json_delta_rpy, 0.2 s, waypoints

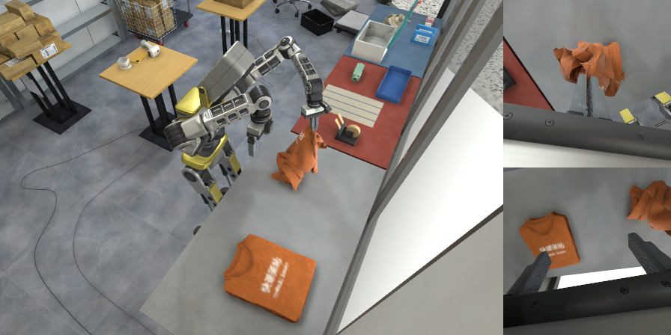R 353 -195 536, 0 0 -100, 0 100 0, 110. L 483 151 353, 19 -14 -97, -70 -71 -4, 4. Base. Camera 653 -903 1391, -25 55 -80, 90 43 1

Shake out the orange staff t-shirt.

{"right": {"position": {"x": 0.0, "y": 0.2, "z": 0.1}}, "left": {"position": {"x": -3.1, "y": -8.1, "z": 40.2}, "rotation": {"roll": -2.6, "pitch": -3.6, "yaw": 2.0}, "grip": 0.05}, "base": {"forward": -0.1, "left": 0.0, "turn_left": 0.0}}
